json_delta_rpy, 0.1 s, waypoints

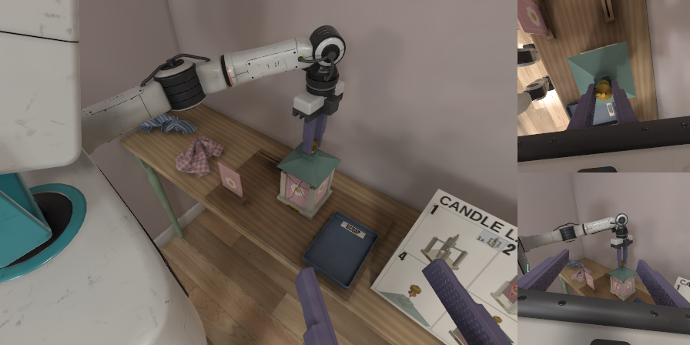R 278 -243 1266, 55 83 -7, 80 -55 -23, 128. L 601 67 1032, 0 0 -100, 100 2 0, 29. Base. Camera 140 -243 1519, 44 51 -74, 73 -68 -4

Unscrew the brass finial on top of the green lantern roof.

{"right": {"position": {"x": 0.3, "y": 0.1, "z": 0.6}}, "left": {"position": {"x": 1.5, "y": 0.7, "z": -0.5}, "rotation": {"roll": 0.2, "pitch": -0.1, "yaw": 26.3}, "grip": 0.18}, "base": {"forward": 0.2, "left": 0.0, "turn_left": 0.0}}
